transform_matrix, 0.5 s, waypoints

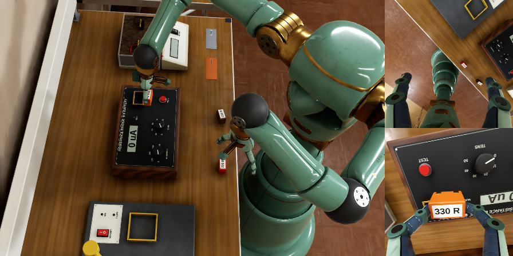R 286 -397 143, 0 0 -100, 77 63 0, 33, tips 0 -24 96, 0 20 96. L 358 -18 383, 0 0 -100, 0 -100 0, 83, tips 0 50 96, 0 -49 97. Camera 762 198 1203, -40 -34 -85, -72 69 6
right matrix: -0.634 0.773 0.001 0.286 0.773 0.634 -0.001 -0.397 -0.001 0.000 -1.000 0.143; gripper: 0.033; thumb: 0.000 -0.024 0.096; index: 0.000 0.020 0.096
left matrix: 1.000 0.002 -0.002 0.358 0.002 -1.000 0.002 -0.018 -0.002 -0.002 -1.000 0.383; gripper: 0.083; thumb: 0.000 0.050 0.096; index: 0.000 -0.049 0.097

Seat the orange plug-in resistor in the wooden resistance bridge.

right matrix: -0.709 0.705 -0.002 0.290 0.705 0.709 0.000 -0.443 0.002 -0.001 -1.000 0.125; gripper: 0.019; thumb: 0.000 0.007 0.081; index: 0.000 -0.021 0.067
left matrix: 1.000 0.002 -0.001 0.358 0.002 -1.000 0.002 -0.018 -0.001 -0.002 -1.000 0.383
